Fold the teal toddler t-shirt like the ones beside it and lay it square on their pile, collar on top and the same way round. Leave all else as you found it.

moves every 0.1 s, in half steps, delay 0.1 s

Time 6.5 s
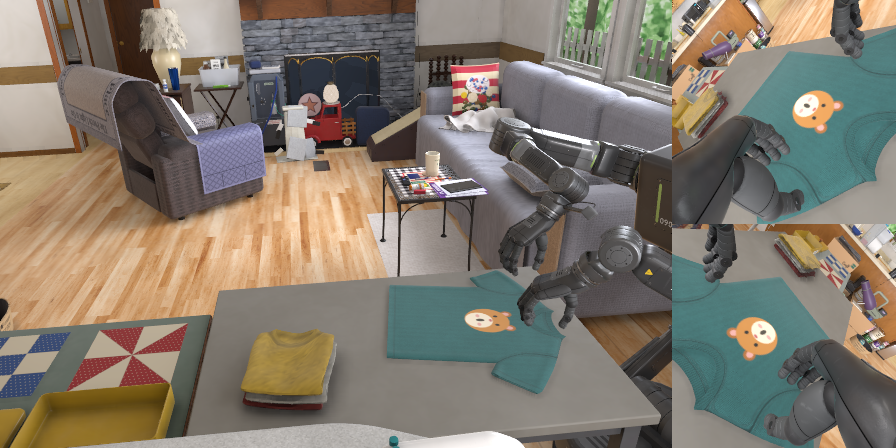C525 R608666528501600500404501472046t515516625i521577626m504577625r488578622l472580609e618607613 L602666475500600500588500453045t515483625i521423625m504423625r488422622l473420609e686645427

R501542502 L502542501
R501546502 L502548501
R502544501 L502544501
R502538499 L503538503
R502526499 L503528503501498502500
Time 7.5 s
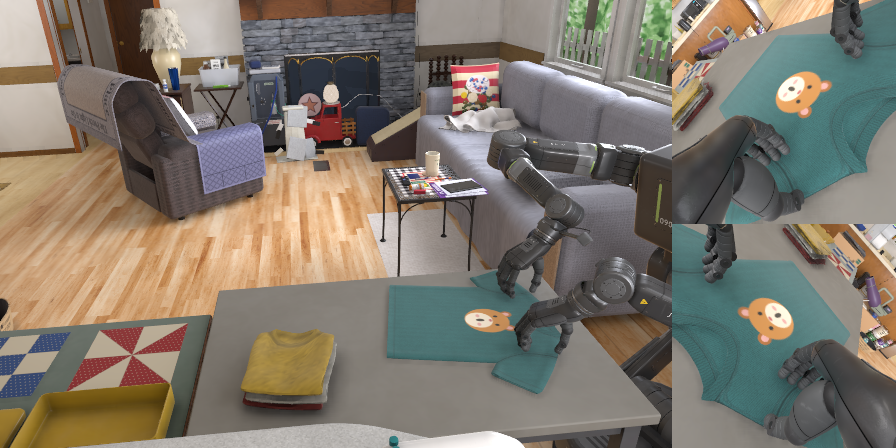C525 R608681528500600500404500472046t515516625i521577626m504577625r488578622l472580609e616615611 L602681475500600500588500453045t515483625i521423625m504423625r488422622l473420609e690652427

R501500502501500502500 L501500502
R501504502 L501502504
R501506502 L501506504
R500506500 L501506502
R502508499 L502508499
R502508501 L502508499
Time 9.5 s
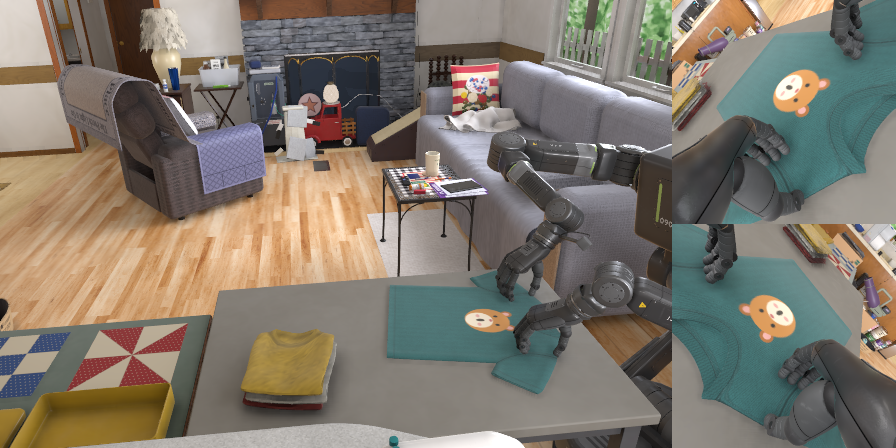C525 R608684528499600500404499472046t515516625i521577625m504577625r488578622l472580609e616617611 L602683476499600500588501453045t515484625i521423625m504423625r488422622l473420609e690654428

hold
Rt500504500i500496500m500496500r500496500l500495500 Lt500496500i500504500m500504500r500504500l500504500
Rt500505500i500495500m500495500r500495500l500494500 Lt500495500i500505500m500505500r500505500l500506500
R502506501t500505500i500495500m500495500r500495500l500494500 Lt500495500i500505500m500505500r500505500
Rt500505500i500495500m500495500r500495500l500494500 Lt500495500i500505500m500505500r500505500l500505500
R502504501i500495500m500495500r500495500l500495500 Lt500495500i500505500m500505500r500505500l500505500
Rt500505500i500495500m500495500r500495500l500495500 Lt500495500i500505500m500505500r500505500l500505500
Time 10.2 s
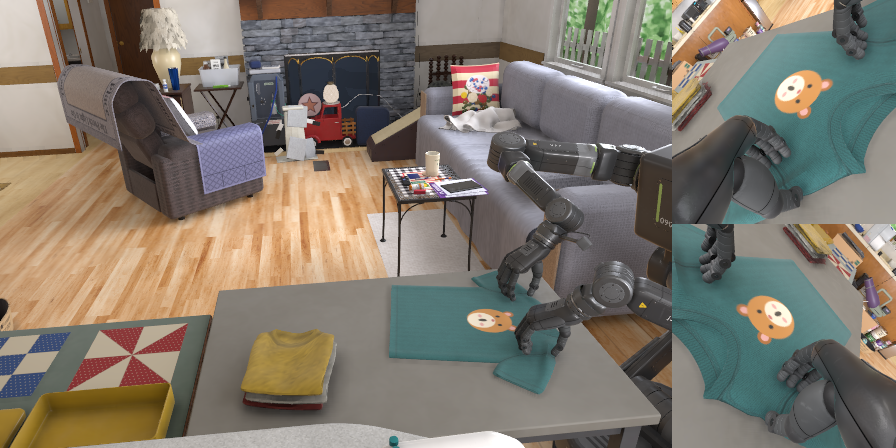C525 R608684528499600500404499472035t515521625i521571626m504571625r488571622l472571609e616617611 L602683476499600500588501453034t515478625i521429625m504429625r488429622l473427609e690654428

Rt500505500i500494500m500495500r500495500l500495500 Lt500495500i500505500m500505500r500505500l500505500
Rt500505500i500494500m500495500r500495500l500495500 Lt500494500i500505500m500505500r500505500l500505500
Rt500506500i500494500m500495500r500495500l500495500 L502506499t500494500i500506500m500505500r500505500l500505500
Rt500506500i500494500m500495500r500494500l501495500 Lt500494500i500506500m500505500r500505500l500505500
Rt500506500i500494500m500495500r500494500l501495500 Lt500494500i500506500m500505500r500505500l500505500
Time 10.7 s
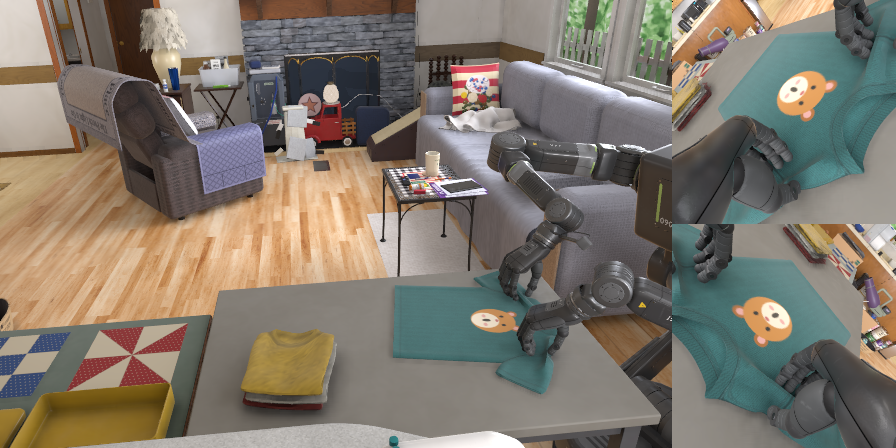C525 R608684528499600500404499472021t515528625i521564626m504564625r488563622l472564609e616617611 L602683476499600501588501453019t515471625i521436626m504437625r488438622l472435609e690654428

Rt500506500i500493500m500495500r500494500l500495500 Lt500494500i500506500m500505500r500505500l500505500
Rt500506500i500493500m500495500r500494500l500495500 Lt500494500i500506500m500505500r500505500l500505500
Rt500506499i500493499m500495500r500494500l500495500 Lt500494500i500507500m500505500r500505500l500505500
Rt500506500i500492499m500495500r500494500l500495500 L504506499t500493499i500507499m500505499r500505500l500505500
Rt500506500i500492499m500495500r500494500l500495500 Lt500493499i500508499m500506500r500506500l500505500
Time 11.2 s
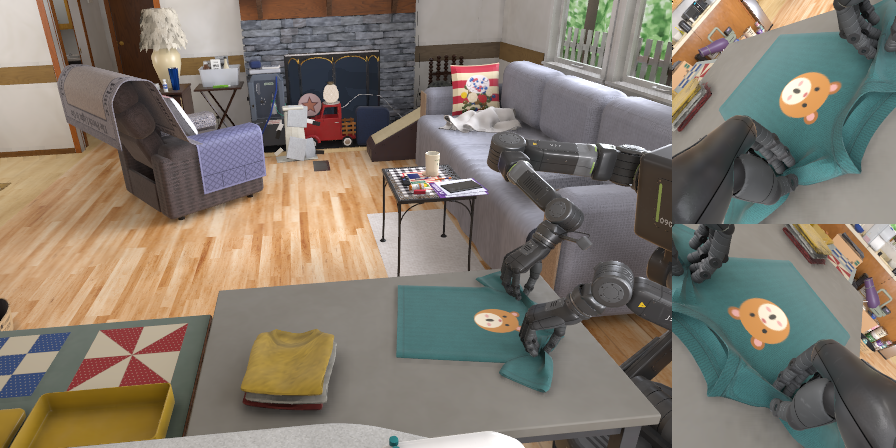C525 R607684528499600499404499472004t515537625i521555626m504556625r488553622l472555609e616617611 L602683476499600501588501453004t515463625i521444626m504443626r488445622l472443609e690654428

R503506503t500506500i500497500m500495500r500495499l500495500 Lt500492500i500508499m500505500r500506500l500505500
Rt500508499i499499499m500494499l500496500 Lt499495500i499502499m500506500r500505500l500505500
Rt500507498i499494498m500497499 Lt500493498i499506498m500503499
R503506503t502522492i498486495m500493497r500499500 Lt501475491i498515494m500509496
Rt504536483i498479491m501490495 Lt504461483i498522490m501512494
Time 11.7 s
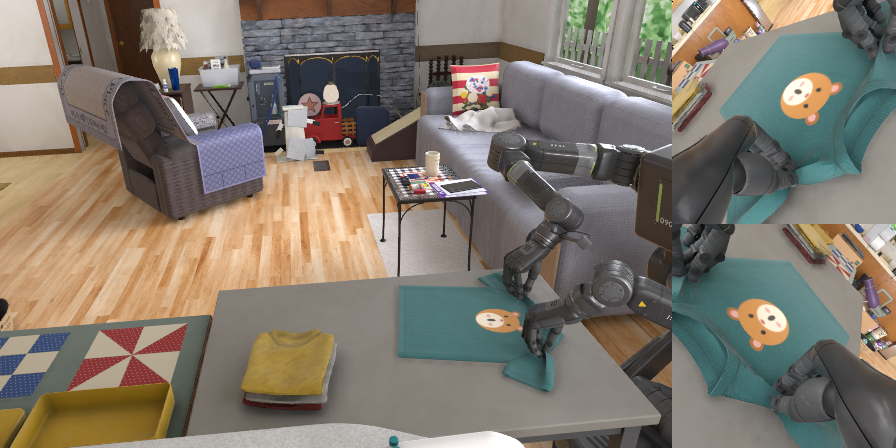C525 R607683528499600500404499472001t515537626i521552626m504554626r487547621l472549609e616617611 L602683476499600500588501453000t515463626i521448626m504447626r487453622l472451609e690654428

Rt505543477i498475488m501488493 L503506497t505454477i497525488m501514493
Lm501514493
L501506498
hold
hold
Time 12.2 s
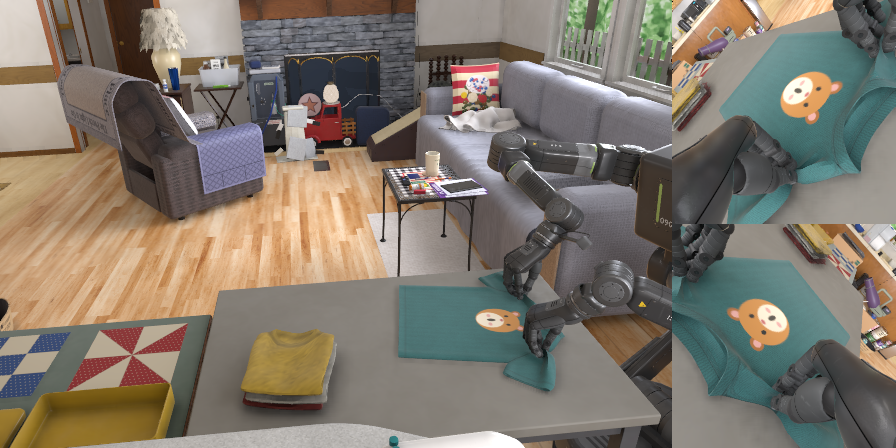C525 R608683528499600500404499472000t515539626i521552626m504553626r487547621l472549609e616617611 L602683476500600500588501453000t516459626i522447626m503450625r488453622l472451609e690654428

hold
hold
hold
hold
L502506499
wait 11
R501502502 L501504498
R501496502 L500498500
R501490502 L500490500
R501482502 L500482500
R501472502 L500474500498500501500
R501466502 L498468501
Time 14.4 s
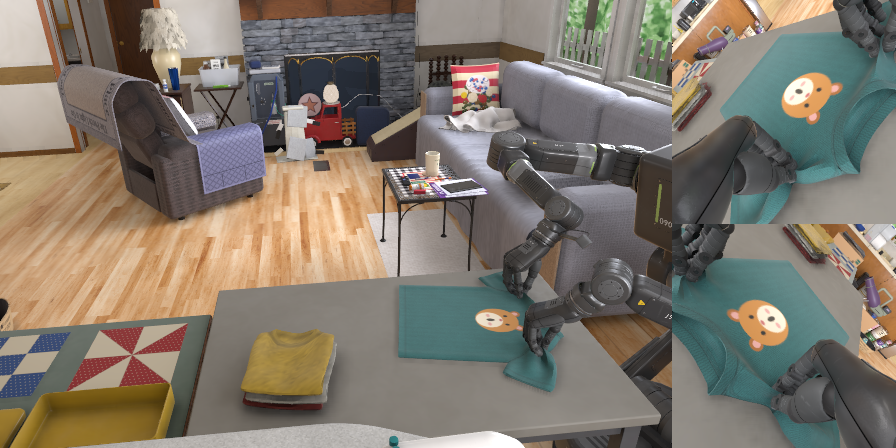C525 R607681528500600500404500472000t515539626i521552626m504553626r487547621l472549609e616615612 L602681476500600500588500453000t515457625i522449626m503449626r488453622l472451609e689652428

R499464502 L499464502t506460478
R499460502502498499500 L501460502m503514493
R497454503 L501456502
R496450501 L502452501
R496444501501500502500 L502444501499498504500m504515492
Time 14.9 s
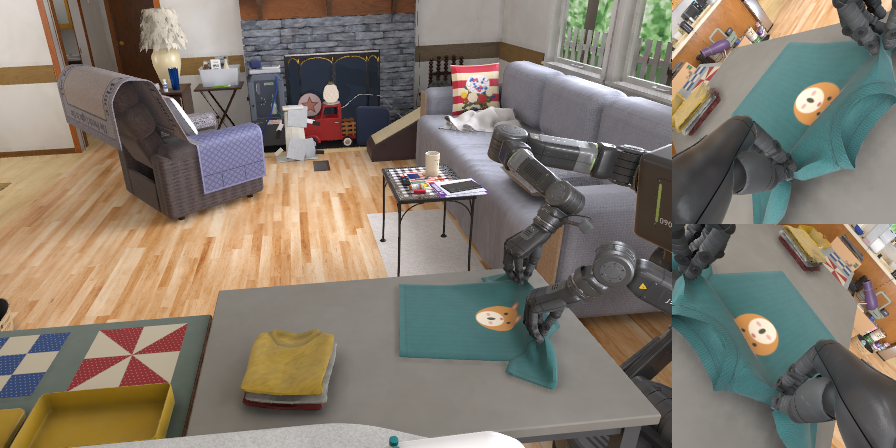C525 R606670529500600501404500472000t515539626i521552626m504553626r487547621l472549609e618609613 L601671476500600500588500453000t513454624i522450626m501447627r488453622l472451609e686647428

R496440501499498504500 L502440501499496504500
R495436503500496506500 L502434501500496506500
R494436502502496508500 L502434501502498506500m498517491
R494436502502496508500 L504436501502496508500
R496436501500496508500e512468507 L504436501500496508500
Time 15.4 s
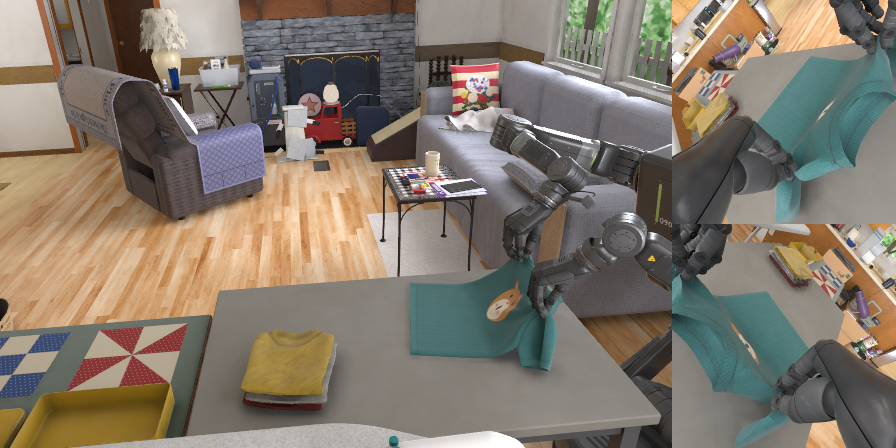C525 R605654529495600501405495469000t515539626i521553626m504553626r487547621l472549609e620602615 L602654476495600500589504455000t514454624i523450626m505446628r488453622l472451609e684640427

R496436501500496508500e513466509 L504436501500496508500
R498436501500494508500 L503436503500494508500e495468497
R498440501502494508500 L503440503500494506500
R499440502500494506500 L505438503500494506500
R502442501499494504500 L507442502500494506500
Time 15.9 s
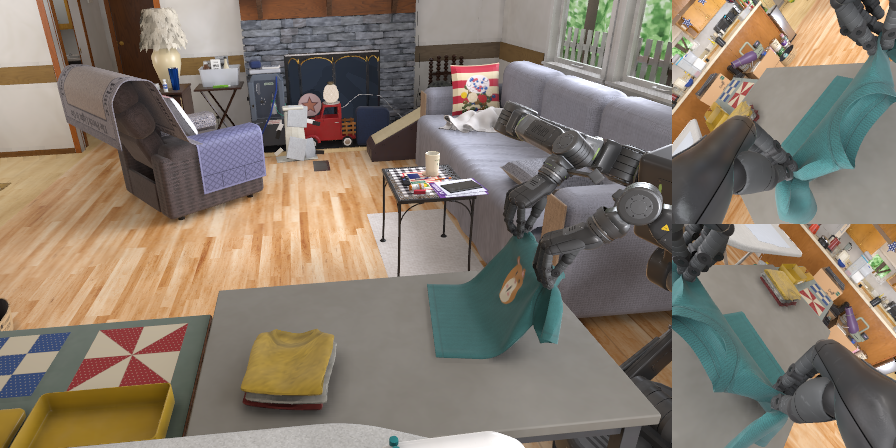C525 R603637529487599501407489465000t515539626i521553626m504553626r487547621l472549609e623594617 L602638477488599500591511460000t513454624i522450626m503446628r488453622l472451609e683632427

R502442501499494504500 L509442502500494506500
R504442501500492506500 L511442503499492504500
R507442502500492506500 L518444504501492504500
R509444504499492504500 L522444505499492504500
R511446501499490504500 L526444506499490504500
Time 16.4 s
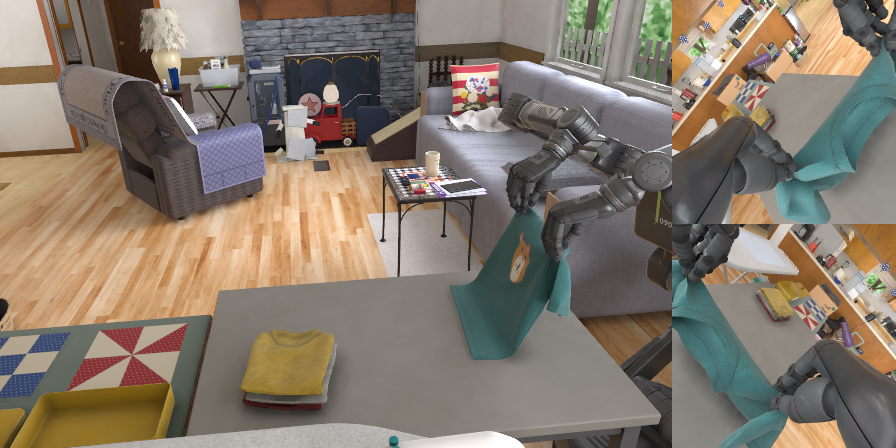C525 R604622529483598499410484458000t515539626i521553626m504553626r487547621l472549609e626589619 L605623477483599499593515466000t513454624i522450626m503446628r488453622l472451609e682624427

R513444501501488504500 L531444506499488504500
R513444503501488504500 L535444507499488504500
R516446504499488504500 L539446508499488504500
R518448504499488504500 L541448508499488504500
R518448504499486504500 L543448507499488504500
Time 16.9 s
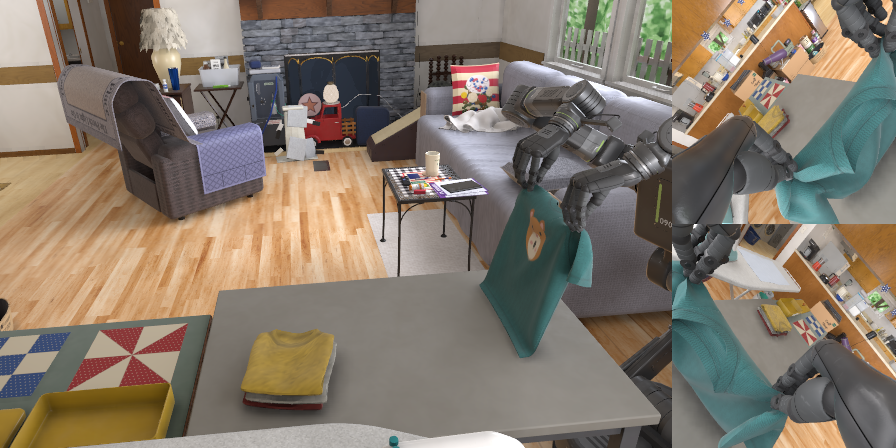C525 R607608530479598497416481449000t515539626i521553626m504553626r487547621l472549609e629585620 L613608479479598496595519477000t513454624i522450626m503446628r488453622l472451609e682615427

R518452504499486502500e513486509 L543450507499488504500
R518456504499488502500 L543454507499488502500e507462502
R518458504499488502500 L542458510501488502500e518452497
R516462504499488502500 L539464508501488502500e527448493
R515466502501490502500 L534466505499488502500e526450495
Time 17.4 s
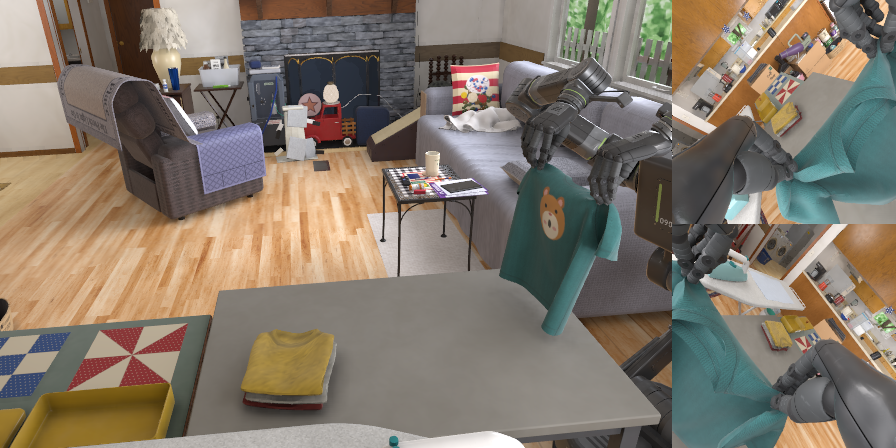C525 R611596530477597493423478440000t515539626i521553626m504553626r487547621l472549609e632582623 L624596481477597493597522488000t513454624i522450626m503446628r488453622l472451609e686604427

R515472502501492502500 L531472506498490501500e526454497
R513474503499492502500 L528474505500492500500e530456496
R511480503499492502500 L524478504501494502500e524470496
R509486502500494500500 L519484503500494500500e515478500
R508484500500496500500 L516484504500496500500
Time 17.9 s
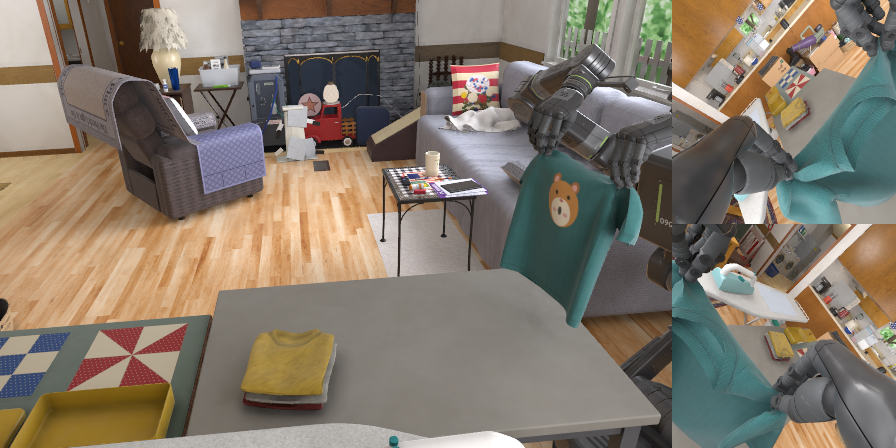C525 R614589531476597491429476434000t515539625i521553626m504553626r487547621l472549609e633580623 L631590482476597491597523495000t513454624i522450626m503446628r488453622l472451609e692594426

R506490500 L511490503
R504494501
hold
L502498499
hold
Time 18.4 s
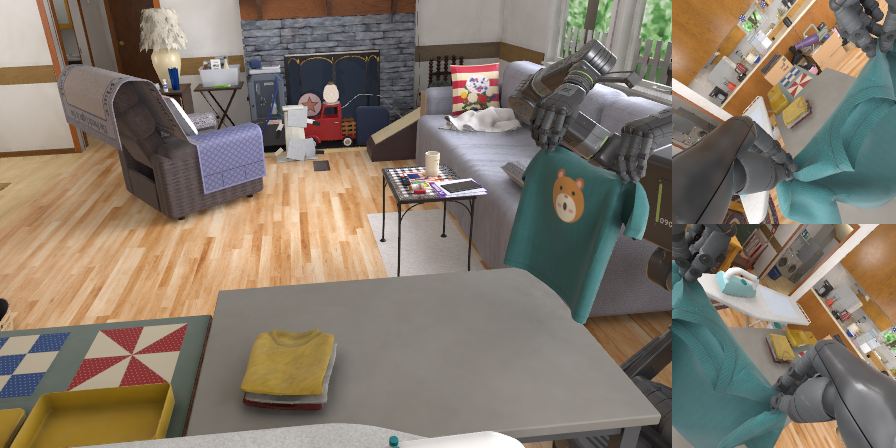C525 R615588531476597491430477433000t515539625i521553626m504553626r487547621l472549609e633580623 L633588483477597490597523496000t513454624i522450626m503446628r488453622l472451609e693592427

L504498501501498502500
hold
hold
hold
hold
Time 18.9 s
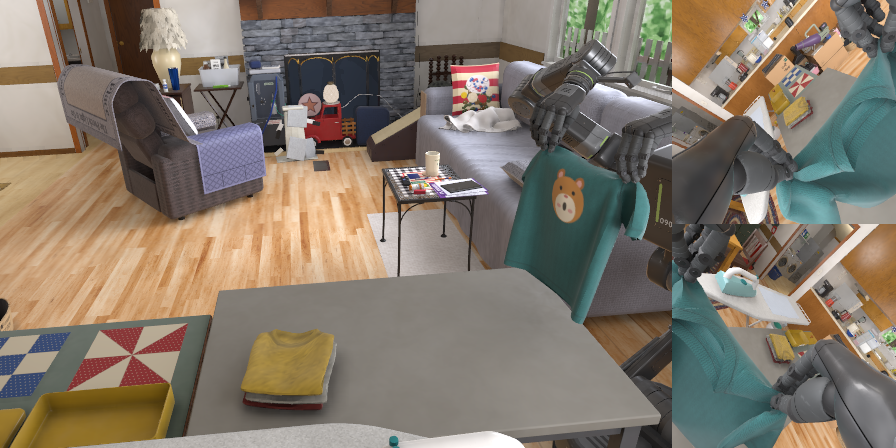C525 R615588531476597491430477433000t515539625i521553626m504553626r487547621l472549609e633580623 L633588483476597490597524497000t513454624i522450626m503446628r488453622l472451609e693592427

hold
hold
hold
hold
hold
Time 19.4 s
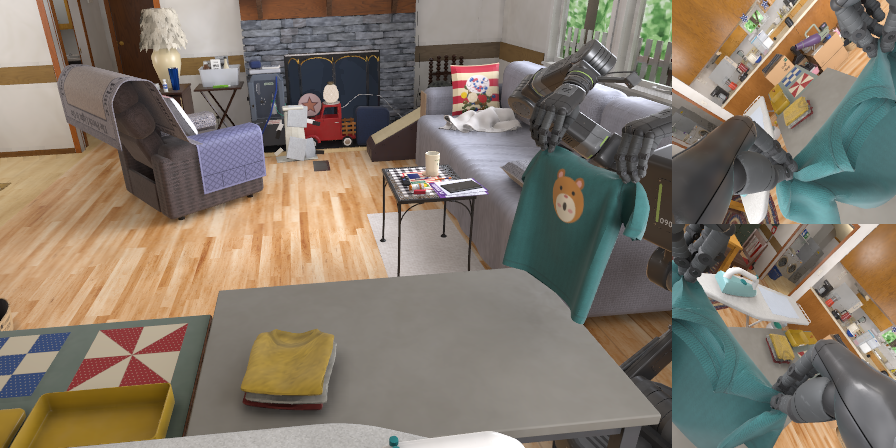C525 R615588531476597491429477433000t515539625i521553626m504553626r487547621l472549609e633580623 L633588483476597490597524497000t513454624i522450626m503446628r488453622l472451609e693592427

hold
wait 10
B500499500
B500494500
B501486501
B502476502
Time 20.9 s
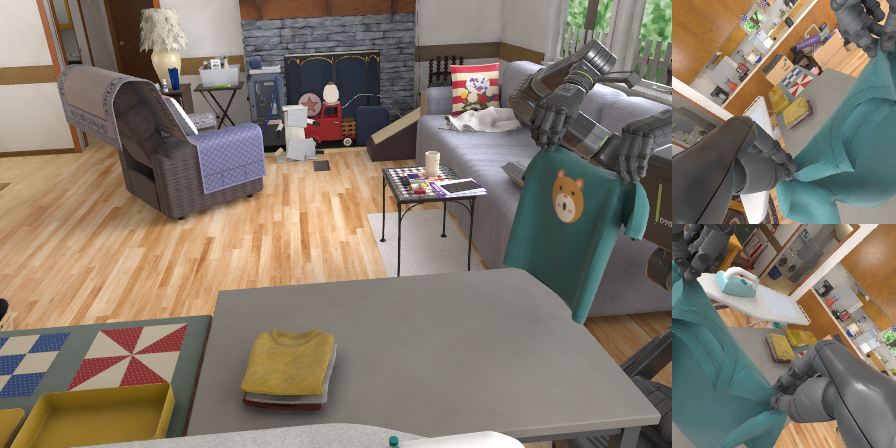C525 R614588531476597492430477433000t515539625i521553626m504553626r487547621l472549609e632580625 L633588483476597491597524497000t513454624i522450626m503446628r488453622l472451609e692593429

B503467502
B503459502
B503452502
B504447502
B505442503
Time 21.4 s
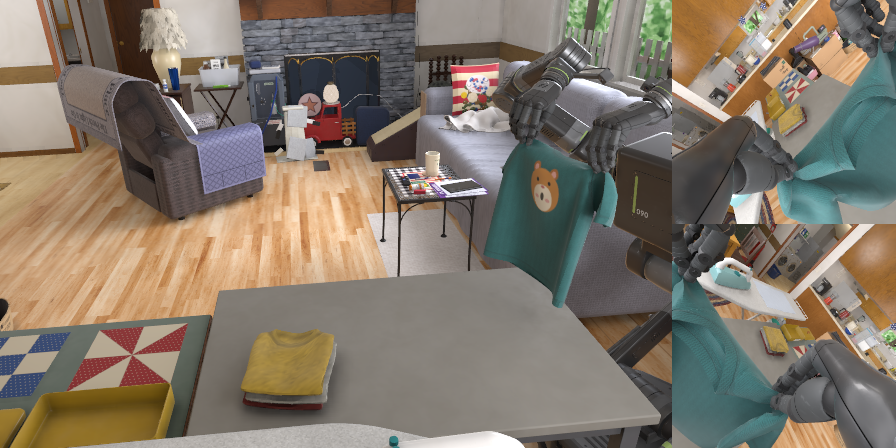C525 R605588551476597491430477432000t515539625i521553626m504553626r487547621l472549609e622580646 L624588503476597490597524498000t513454624i522450626m503446628r488453622l472451609e683592450

B505438503
B505435504
B505434503
B505434503
B505435503
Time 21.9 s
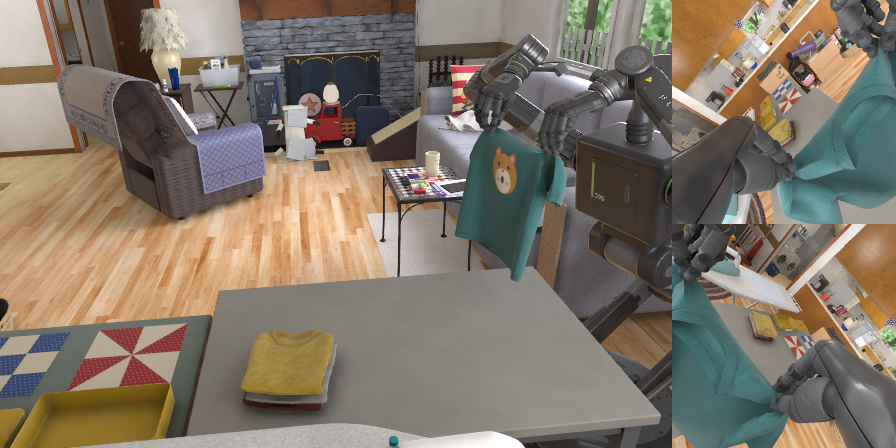C525 R590588580477597491431477432000t515539625i521553626m504553626r487547621l472549609e605580676 L610588533476597490597524499000t513454624i522450626m503446628r488453622l472451609e669593481

B505437504
B504443503
L503498495500500500500 B504448503
L505498495 B504454502
B503460502
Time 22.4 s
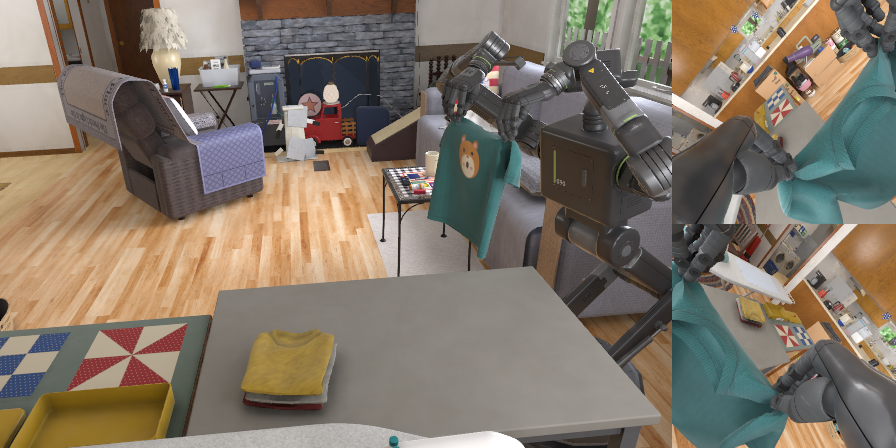C525 R576588608477597490432477431000t515539625i521553626m504553626r487547621l472549609e591580702 L596588560476597489597524500000t513454624i522450626m503446628r488453622l472451609e657593508

B502468502
B502477501
B501487500
B501494501
B505494505
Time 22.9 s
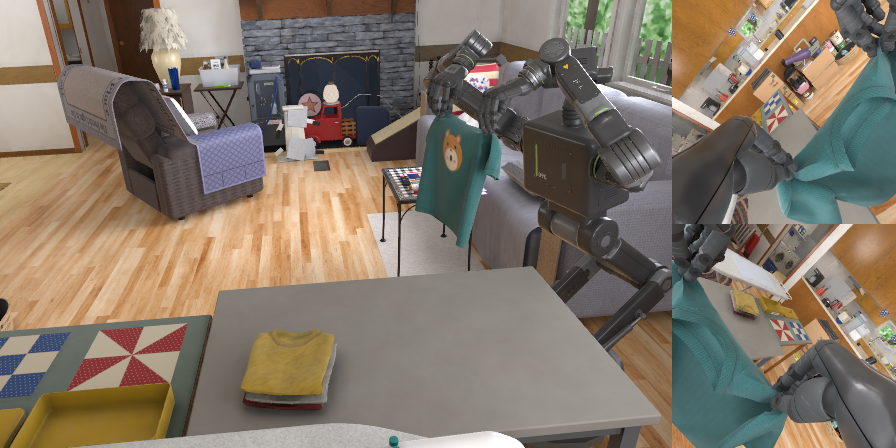C525 R570588620477597490432477431000t515539625i521553626m504553626r487547621l472549609e585580711 L590588572477597489597524500000t513454624i522450626m503446628r488453622l472451609e653593518

B513488510
B521479517
B529471523
B535464528
B541459532
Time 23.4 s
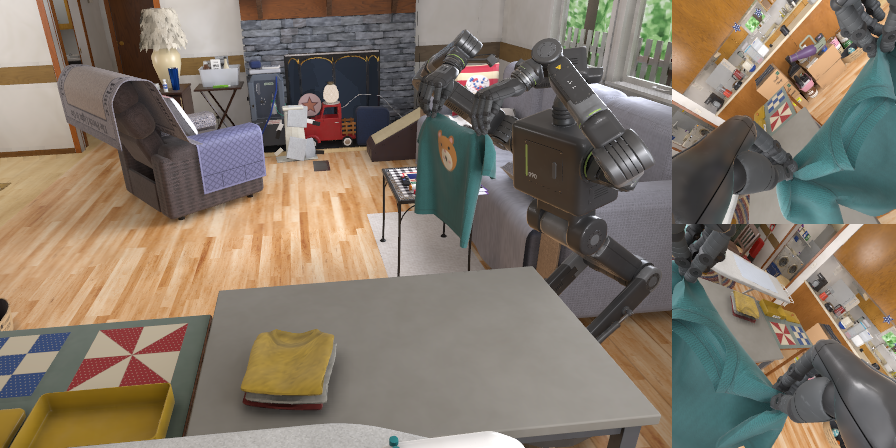C525 R559588618477597489436476427000t515539625i521553626m504553626r487547621l472549609e564580711 L582588572477597488597524506000t513454624i522450626m503446628r488453622l472451609e644592523

B544457534
B546455536
B545456536
B543458534
B540461531
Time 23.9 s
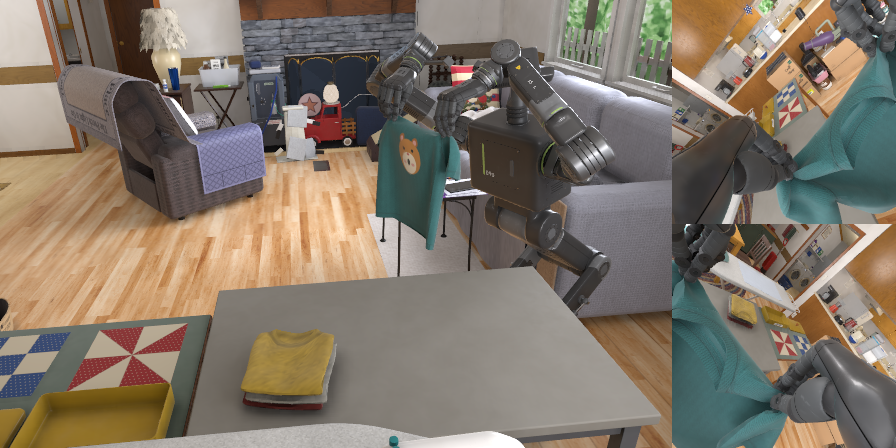C525 R529588613479597486446477419000t516539625i521553626m504553626r487547621l472549609e523580706 L558588570479597485595524519000t513453624i522450626m503446628r488453622l472451609e628593530

B535465528
B528472523
B520479517
B512487510
B505495505
